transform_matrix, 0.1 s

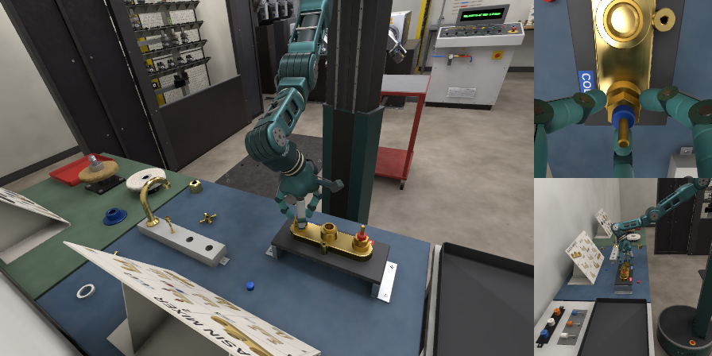R 475 280 120, 0 0 -100, 99 -17 0, 35, tips 0 -26 152, 22 13 152, -22 13 152. Base. Camera 820 645 568, -49 -69 -54, -77 63 -10
matrix: 0.171 0.985 -0.004 0.475 0.985 -0.171 0.005 0.280 0.004 -0.005 -1.000 0.120; gripper: 0.035; thumb: 0.000 -0.026 0.152; index: 0.022 0.013 0.152; middle: -0.022 0.013 0.152
base: 0.000 0.000 0.000

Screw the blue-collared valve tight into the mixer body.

matrix: 0.262 0.965 -0.003 0.475 0.965 -0.262 0.004 0.280 0.003 -0.004 -1.000 0.120; gripper: 0.023; thumb: 0.000 -0.020 0.152; index: 0.017 0.010 0.152; middle: -0.017 0.010 0.152
